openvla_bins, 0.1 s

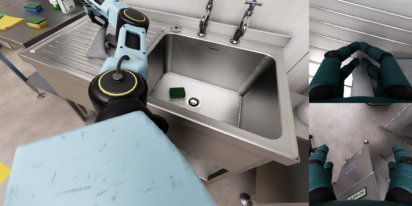R 427 302 110, 0 60 80, -34 -75 56, 112, tips 19 -66 131, 19 66 131, -19 66 131, -19 -66 131. L -259 -419 708, 11 5 99, 98 15 -11, 0, tips 18 3 132, 19 -7 133, -19 -8 133, -19 9 133. Camera 1302, 0 -59 -80

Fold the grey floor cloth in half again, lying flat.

128 128 128 128 128 128 255 128 128 128 128 128 128 128 128 128 128 128 128 128 128 133 128 128 128 0 128 128 128 128 128 128 128 128 128 128 128 128
